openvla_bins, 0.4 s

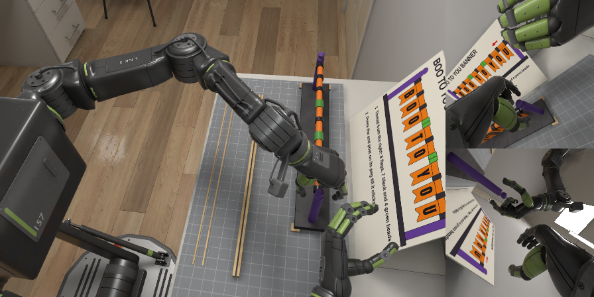R 264 137 627, 90 -43 9, -43 -84 32, 52, tips 15 13 124, 21 80 125, 4 80 125, -13 80 122, -28 82 109. L 204 96 777, 9 56 83, -98 -8 16, 34, tips 16 -13 124, 15 -80 125, 7 -43 73, -10 -40 64, -21 -39 58. Base. Camera 844, -7 -58 -81

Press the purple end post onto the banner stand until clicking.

128 128 128 128 128 128 138 128 128 128 128 128 128 128 128 128 128 128 128 128 128 128 127 121 118 128 128 128 91 128 128 128 128 128 128 128 128 128 128 128 129 128 128 129 128 128 128
